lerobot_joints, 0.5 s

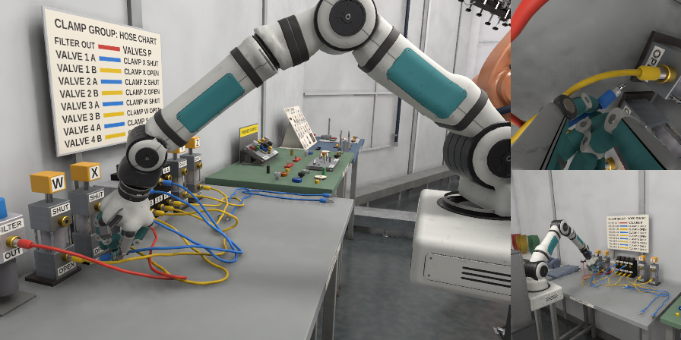R joints -24 45 83 -24 32 77, 734 244 51, 43 -4 -90, 74 -56 38, 14, tips 0 -10 147, -20 6 93, 16 22 147, -5 8 147, 12 4 124. Torso joints 670. Base. Camera 159 806 393, 40 -89 -22, -91 -41 1
{"j1.pos": -24.1, "j2.pos": 45.0, "j3.pos": 83.1, "j4.pos": -23.9, "j5.pos": 31.6, "j6.pos": 77.0, "grip.pos": 9, "thumb_x.pos": 0.0, "thumb_y.pos": -9.8, "thumb_z.pos": 147.3, "index_x.pos": -20.1, "index_y.pos": 6.3, "index_z.pos": 93.0, "middle_x.pos": 15.6, "middle_y.pos": 21.6, "middle_z.pos": 147.0, "ring_x.pos": -5.3, "ring_y.pos": 7.7, "ring_z.pos": 146.9, "little_x.pos": 12.0, "little_y.pos": 3.8, "little_z.pos": 124.2, "t1.pos": 670.4, "forward.pos": 0.0, "left.pos": 0.0, "turn_left.pos": 0.0}

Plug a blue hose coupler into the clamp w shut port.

{"j1.pos": -25.0, "j2.pos": 41.9, "j3.pos": 84.1, "j4.pos": -22.0, "j5.pos": 33.7, "j6.pos": 81.2, "grip.pos": 0, "thumb_x.pos": 0.0, "thumb_y.pos": -5.8, "thumb_z.pos": 145.0, "index_x.pos": -20.0, "index_y.pos": 6.2, "index_z.pos": 93.4, "middle_x.pos": 15.6, "middle_y.pos": 21.7, "middle_z.pos": 147.0, "ring_x.pos": -3.7, "ring_y.pos": 5.1, "ring_z.pos": 145.5, "little_x.pos": 12.3, "little_y.pos": 3.8, "little_z.pos": 124.0, "t1.pos": 670.4, "forward.pos": 0.0, "left.pos": 0.0, "turn_left.pos": 0.0}
